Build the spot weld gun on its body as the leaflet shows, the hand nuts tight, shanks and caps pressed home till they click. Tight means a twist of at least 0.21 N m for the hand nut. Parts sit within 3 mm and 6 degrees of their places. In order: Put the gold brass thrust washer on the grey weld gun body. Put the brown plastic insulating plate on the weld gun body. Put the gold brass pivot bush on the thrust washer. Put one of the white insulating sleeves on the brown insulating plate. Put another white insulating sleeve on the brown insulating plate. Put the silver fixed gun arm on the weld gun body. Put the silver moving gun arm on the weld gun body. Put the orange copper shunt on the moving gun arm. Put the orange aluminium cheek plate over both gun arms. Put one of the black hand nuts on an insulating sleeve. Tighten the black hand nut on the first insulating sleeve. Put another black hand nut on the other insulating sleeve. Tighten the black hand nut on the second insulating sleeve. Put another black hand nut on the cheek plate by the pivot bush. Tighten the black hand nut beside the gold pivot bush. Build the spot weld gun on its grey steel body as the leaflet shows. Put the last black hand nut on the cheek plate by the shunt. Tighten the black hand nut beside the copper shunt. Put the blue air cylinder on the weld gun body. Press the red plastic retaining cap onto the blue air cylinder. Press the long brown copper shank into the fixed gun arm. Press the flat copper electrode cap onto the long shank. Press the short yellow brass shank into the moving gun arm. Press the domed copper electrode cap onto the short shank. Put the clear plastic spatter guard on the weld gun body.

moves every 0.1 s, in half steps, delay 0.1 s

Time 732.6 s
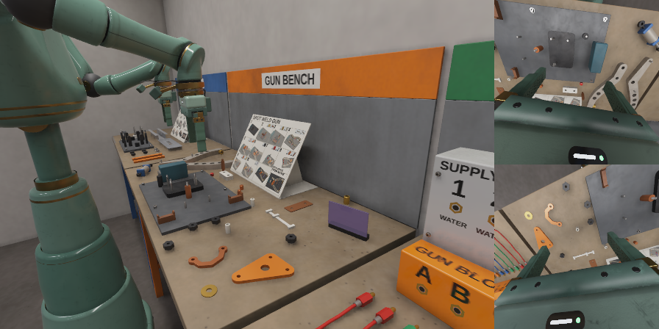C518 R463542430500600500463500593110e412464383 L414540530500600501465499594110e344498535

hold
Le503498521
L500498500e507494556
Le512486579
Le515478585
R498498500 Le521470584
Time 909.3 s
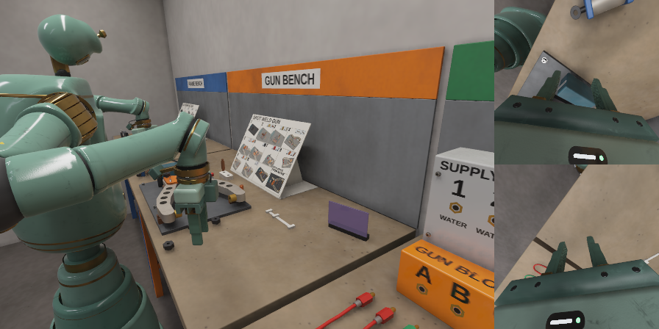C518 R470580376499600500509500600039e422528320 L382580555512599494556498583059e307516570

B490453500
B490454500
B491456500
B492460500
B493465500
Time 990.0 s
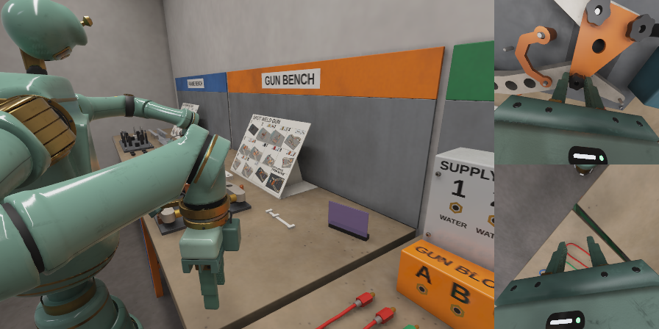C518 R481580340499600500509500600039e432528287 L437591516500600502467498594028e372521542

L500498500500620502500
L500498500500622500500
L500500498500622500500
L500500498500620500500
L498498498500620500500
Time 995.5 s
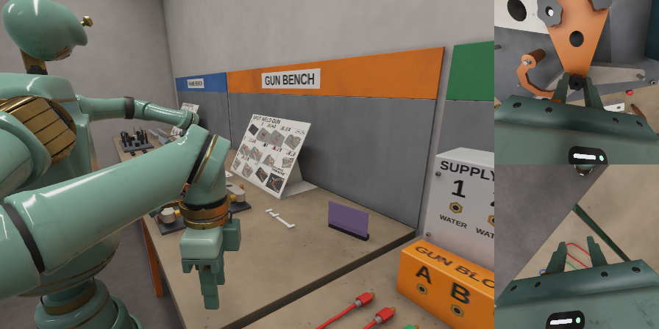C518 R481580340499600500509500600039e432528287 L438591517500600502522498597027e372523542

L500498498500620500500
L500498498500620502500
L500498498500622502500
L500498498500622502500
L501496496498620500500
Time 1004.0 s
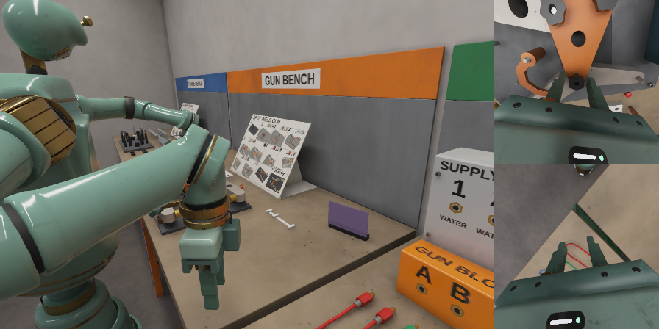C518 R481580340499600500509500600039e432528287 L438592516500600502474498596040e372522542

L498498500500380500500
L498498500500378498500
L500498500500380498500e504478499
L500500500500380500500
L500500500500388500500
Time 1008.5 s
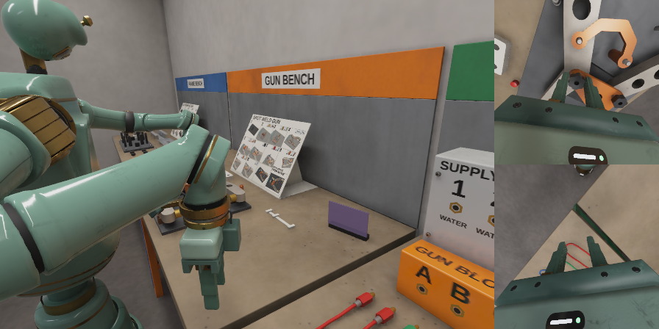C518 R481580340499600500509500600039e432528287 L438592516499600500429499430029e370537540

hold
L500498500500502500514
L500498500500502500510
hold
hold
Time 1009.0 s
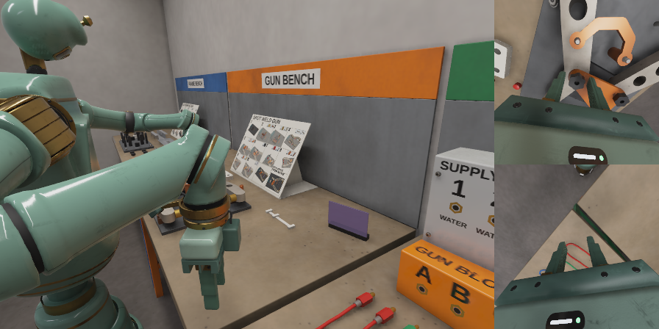C518 R481580340499600500509500600039e432528287 L438592516499600500428499431038e370537540

hold
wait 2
L498500500500460500500
L498500500500422500504
L500498500500408500500
L500498500500406498497
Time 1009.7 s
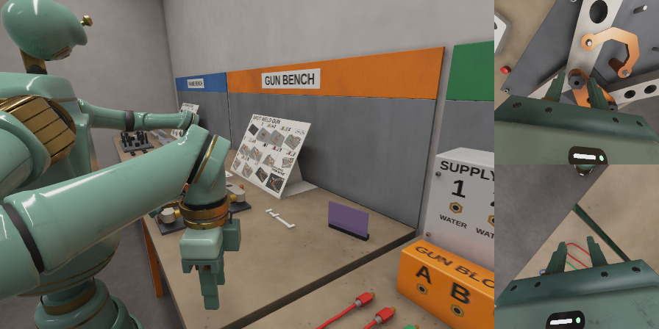C518 R481580340499600500509500600039e432528287 L438592516499600499465499406042e370536541

L498500500502406500500
L500498500500414500500
L500498498500446500500
L500500500500480500500
L498500500
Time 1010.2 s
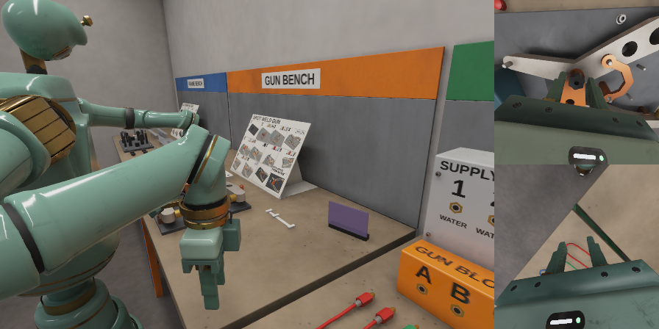C518 R481580340499600500509500600039e432528287 L439592516500600499524499403039e370533541

L498500500500500500460
hold
hold
hold
L500498500500504500500
L500498500500524500500
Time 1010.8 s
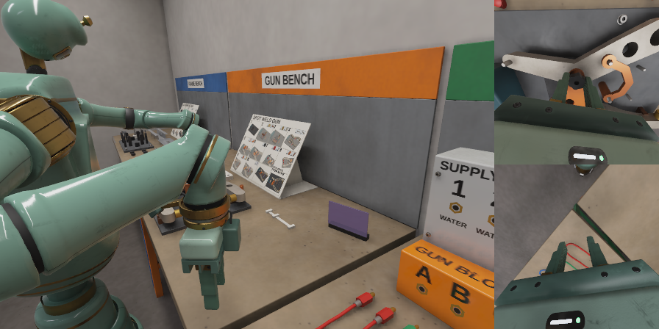C518 R481580340499600500509500600039e432528287 L438592516500600499524499403027e370533541

L500498498500542500500
L500498498500534500500
hold
hold
L500498498500504500510
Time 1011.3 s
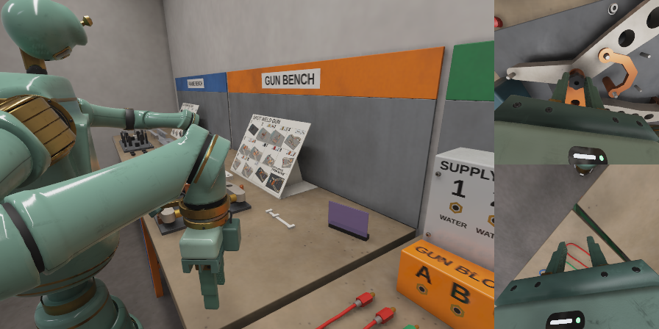C518 R481580340499600500509500600039e432528287 L438592516499600499504499400028e370534541

hold
hold
hold
L498500502
hold
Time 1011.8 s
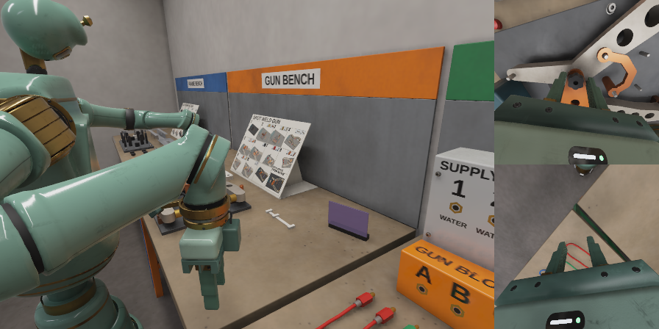C518 R481580340499600500509500600039e432528287 L438592516499600499503499400038e370534541

hold
hold
L500474500
L501452494500496500513
L512452465500484498500
L524464435500468500500
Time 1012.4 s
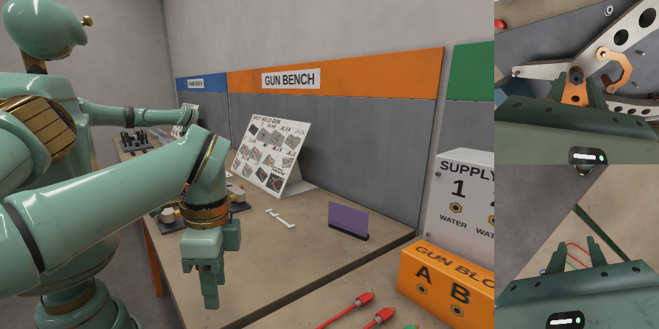C518 R481580340499600500509500600039e432528287 L439585515500600499505499400051e372530541

L531478420500450500500
L533490416500438500500e568474476
L531498418500432500500
L531500420500430500500
L531504420498430500500
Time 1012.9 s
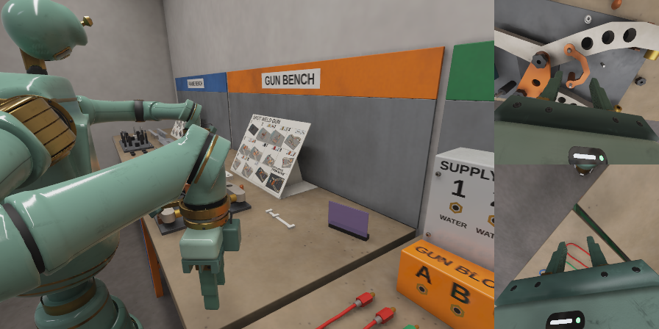C518 R481580340499600500509500600039e432528287 L447582496500600500548500413051e387525536

L533506420498430498500
L535506418500430498500
L533504416500430500500
L531506418498430500500
L529510419498432498500
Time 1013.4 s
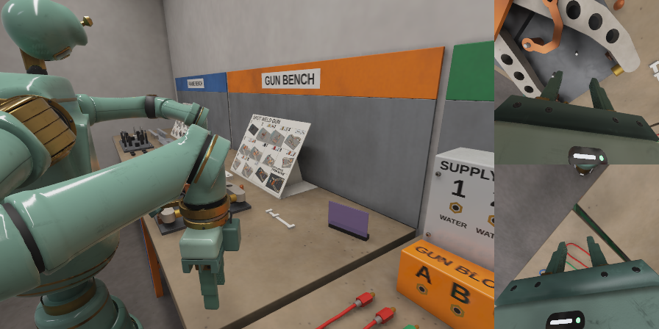C518 R481580340499600500509500600039e432528287 L456583474501600500592499460051e405521524

L529516421500432498500
L530522424500432500500
L530534426498440500500
L527544433498450498500
L515546458500470498500
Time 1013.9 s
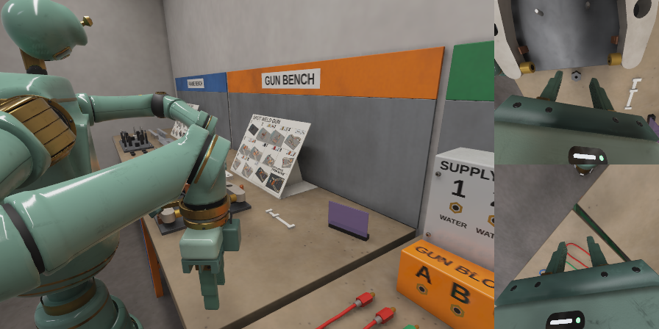C518 R481580340499600500509500600039e432528287 L464589453501600500598499521051e418520507

L505542483500488498500
L500540498
L500534502
L498520500
hold
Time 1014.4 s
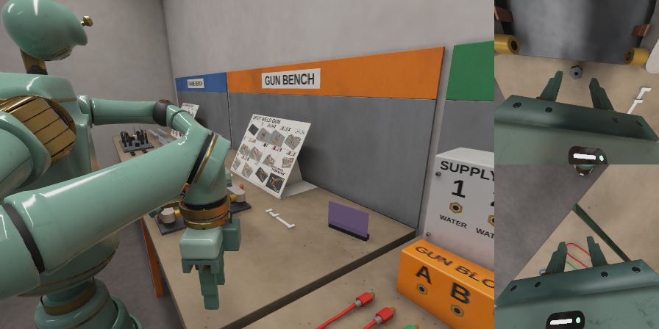C518 R481580340499600500509500600039e432528287 L466601448501600501594499534051e421527501

hold
hold
hold
hold
L500512500498500500500
L500526502
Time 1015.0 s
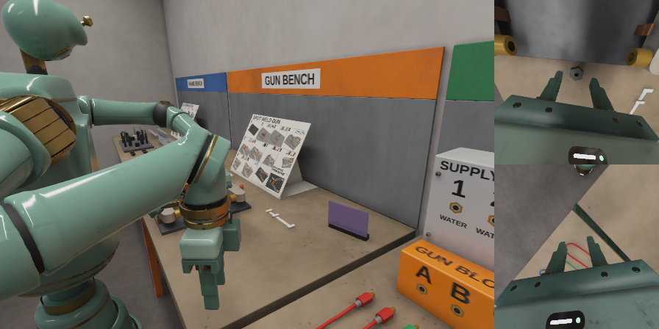C518 R481580340499600500509500600039e432528287 L466601448502600501594498534051e421528501

L498532502
L498528500
L498520500
L498512500
hold
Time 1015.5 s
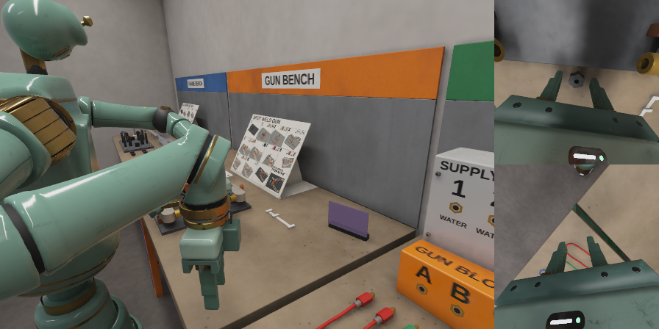C518 R481580340499600500509500600039e432528287 L466608448501600500594499534051e421532500

hold
L500498500500500500460
L500498500500500500460
L500500500500500500460
L500500500500500500490
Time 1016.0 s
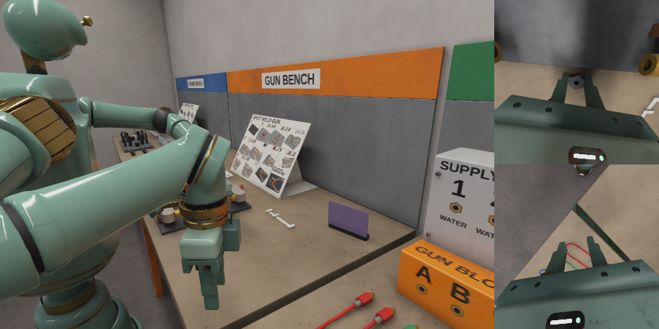C518 R481580340499600500509500600039e432528287 L466609448501600500594499534027e421532500

L500500500500500500490
L498500500500500500490
hold
hold
L500500502
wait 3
L498472502
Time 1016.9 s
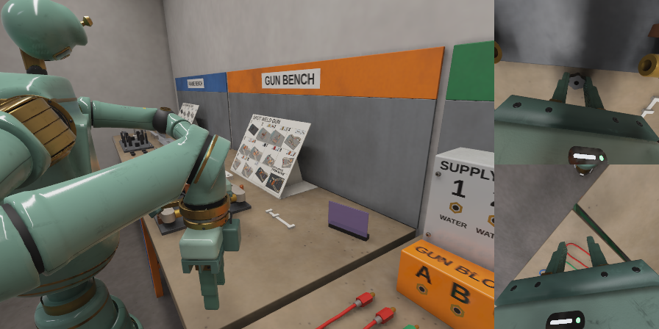C518 R481580340499600500509500600039e432528287 L466609448501600500594499534027e421532500

L495444507500494500500
L484438524500470500500
L473450542500444502500
L468462548500428502500
L469470546500424502500
